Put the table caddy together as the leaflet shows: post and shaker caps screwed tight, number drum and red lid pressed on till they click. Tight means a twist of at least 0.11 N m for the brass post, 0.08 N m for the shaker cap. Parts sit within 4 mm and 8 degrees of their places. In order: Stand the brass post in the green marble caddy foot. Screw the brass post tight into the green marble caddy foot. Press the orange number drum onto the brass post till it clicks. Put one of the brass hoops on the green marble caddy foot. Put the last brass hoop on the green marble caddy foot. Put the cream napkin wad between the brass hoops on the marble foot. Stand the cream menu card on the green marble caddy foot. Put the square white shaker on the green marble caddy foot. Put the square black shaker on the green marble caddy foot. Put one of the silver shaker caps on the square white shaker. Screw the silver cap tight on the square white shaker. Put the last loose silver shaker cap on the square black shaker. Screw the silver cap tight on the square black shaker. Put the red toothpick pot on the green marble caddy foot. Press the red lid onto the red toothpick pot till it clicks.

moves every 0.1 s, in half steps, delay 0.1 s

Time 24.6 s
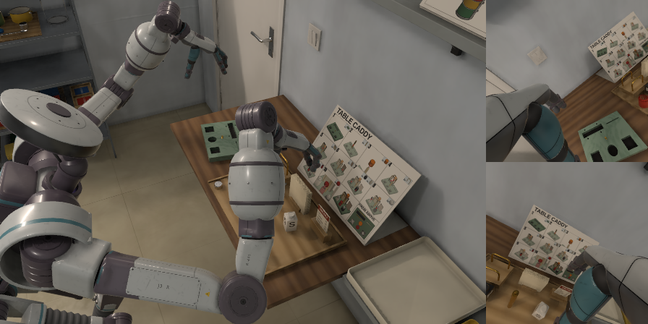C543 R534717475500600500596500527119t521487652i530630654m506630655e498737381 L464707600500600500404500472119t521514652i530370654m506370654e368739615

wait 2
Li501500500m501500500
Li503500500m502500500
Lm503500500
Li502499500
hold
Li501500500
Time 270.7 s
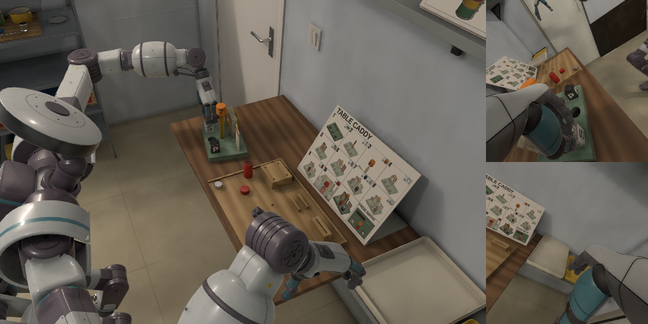C543 R539704368500600500596500527119t521486652i530630654m506630655e447716297 L463766607501600501468500595022t522464653i534422654m508422654e349710618

L501502501500586503500
Re499500499 L501504501500562503500e571484496
Re506508503 L500502500501532504500
L500502500501510504500
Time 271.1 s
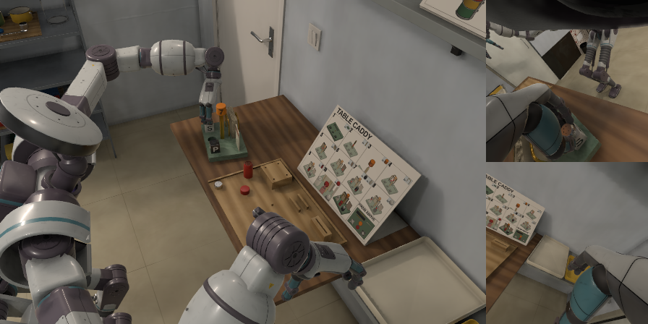C543 R539704368500600500596500527119t521486652i530630654m506630655e448717297 L463766607501600500514500599022t522465653i534422654m508422654e363707618

L499502501500502503500
hold
hold
Lt500491498i499506499m500504499
L500502500500498500500t500498500i500501500m500501500
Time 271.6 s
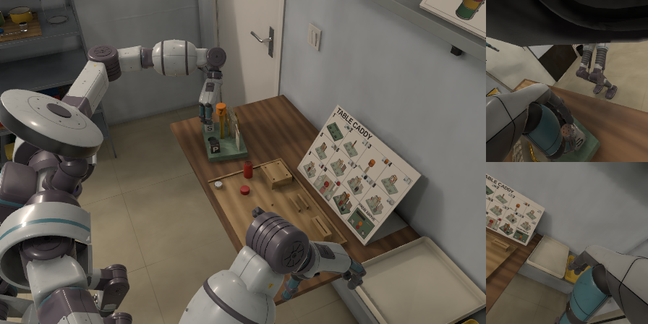C543 R539704368500600500596500527119t521486652i530630654m506630655e448717297 L463766607500600500515500599022t521465653i534422654m508422654e363707618

L501502501500496500500t500501500i500499500m500499500
L501502501500492500500e494494500
L500502500500484500500t500501500i500499500m500499500
L499502499500466500500i500499500
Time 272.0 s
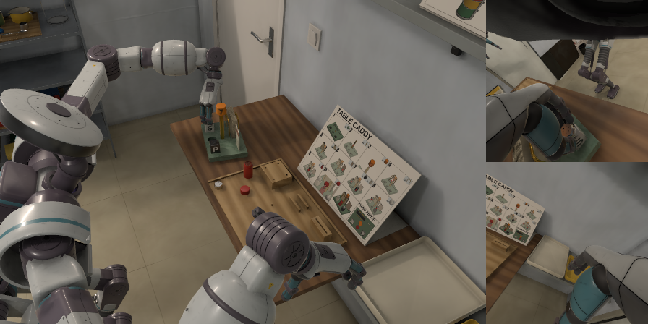C543 R539703368500600500596500527119t521486652i530630654m506630655e448717297 L463766607500600500511500599026t521466653i534421655m508420654e363707618

L497502500500442500500t500503500i500496500m500496500
L499500501500420500500t501504500i500495500m500495500
L497500503500406500500
L497498500500402497500t500501500i500497500
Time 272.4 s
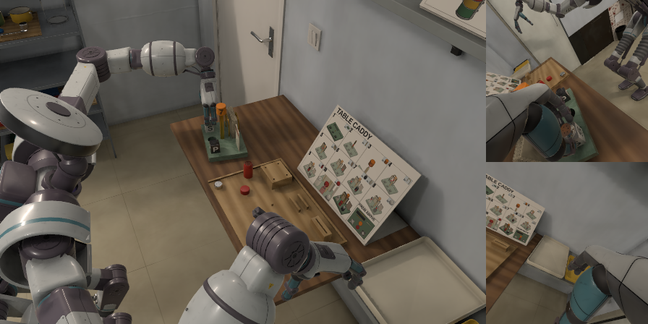C543 R539704368500600500596500527119t521486652i530630654m506630655e447716297 L463767607498600500456499590035t522470653i534416654m508414655e347710618

L497496500501404496500t500499500
L497498500500412497500m500502499
L500498500499418496500m500502499
L500498500500420497500
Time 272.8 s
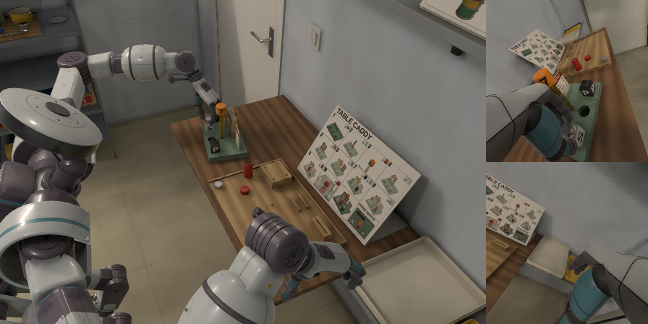C543 R539703368500600500596500527119t521486652i530630654m506630655e447716297 L463766607498600500410499544035t522470653i534415655m508415654e330715616

L500498497500424497500
L500498497501426496500
L500498500503426497500i499500500m501500500
L501498499501426499500
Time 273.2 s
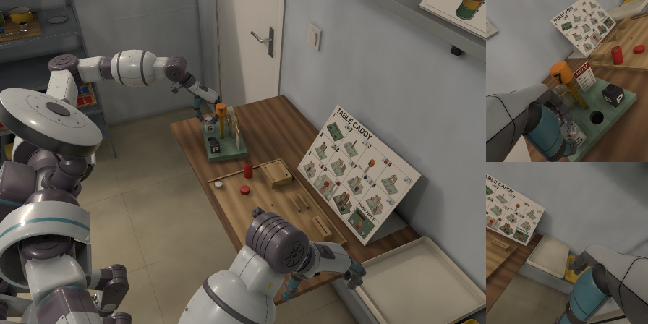C543 R539703368500600500596500527119t521486652i530630654m506630655e447716297 L463766606499600499401499489035t522470653i534414655m509415654e323716615

L501498499501424499500
L501500499503420500500
L503498497503416500500
Re501500499 L504498499503410500500e572478512
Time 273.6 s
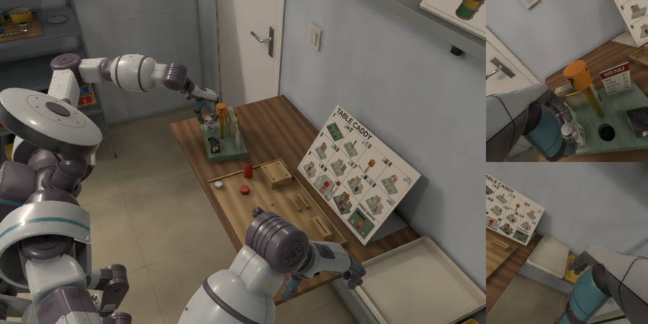C543 R539703368500600500596500527119t521486652i530630654m506630655e447716297 L463766606500600499423499436035t522470653i533414655m509415654e329715616

L503500500501404501500
Re501500499 L503498500503400503500e608462510
L501500499503400503500
L500490500504406504500
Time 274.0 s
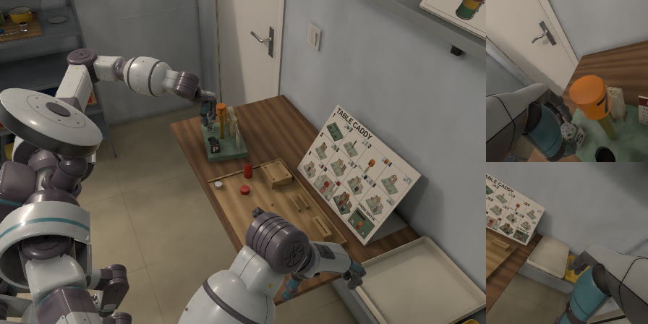C543 R539704368500600500596500527119t521486652i530630654m506630655e448717297 L463766606502600498483499401035t522470653i533414655m509415654e348709618

L501492499504426504500
L500500500501456504500
hold
hold
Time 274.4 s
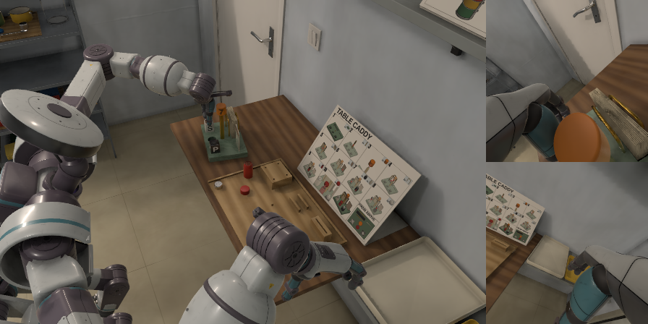C543 R539704368500600500596500527119t521486652i530630654m506630655e448716297 L463766606501600499519499402035t522470653i533414655m509415654e360706618

L500498500501500501500
Lt500499500i500501500
Lt500496500i500504500m500504501
L500500500500502500500t500495500i500505500
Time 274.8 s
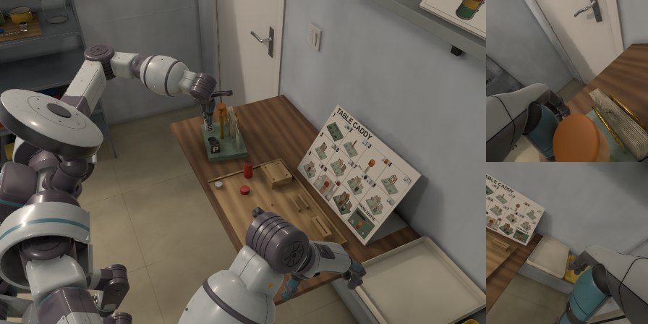C543 R539704368500600500596500527119t521486652i530630654m506630655e448716297 L463765606500600500519500402033t522468653i533416655m509416654e361706618

L500500500t500495500i500505500m500505500
L501500499500502500500t500496500i500505500m500506500
L501500499500504500500t499501500i501500500m500506500
L500498500500504500500t500496499i500502499m500502499
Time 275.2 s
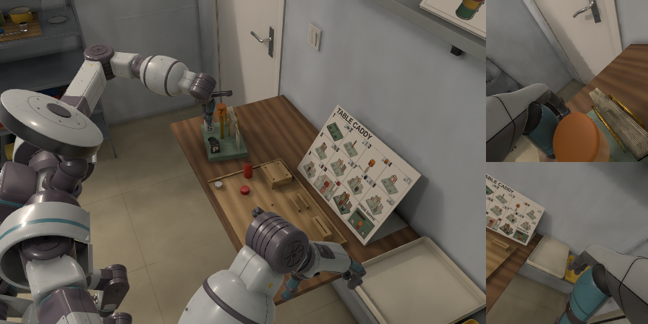C543 R539703368500600500596500527119t521486652i530630654m506630655e447716297 L463765606500600500517500401026t522466654i534420655m509421655e360706618

L500500500500504500500t501490498i499504499m499502498
L501502499500506500500t501489497i499504499
L501500499500510500500m500503499
L501500501500516500500t500491498i499505499e486498500
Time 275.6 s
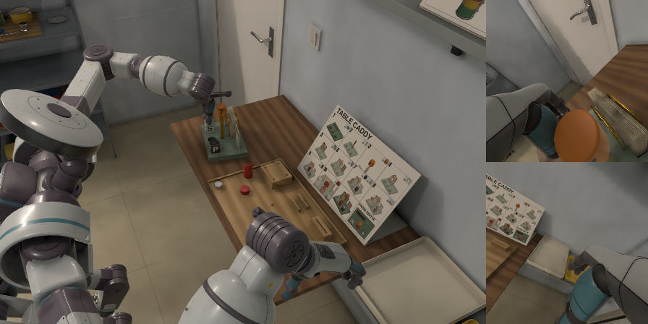C543 R539704368500600500596500527119t521486652i530630654m506630655e447716297 L463765606500600500512500401024t522464653i534419655m509421654e359706618

Re501504501 L500500503500534500500m500504498
L499500501500554500500i499506498
L496502501500572500500t501489497m499505498
L496502501499586499500t501487497i499507498
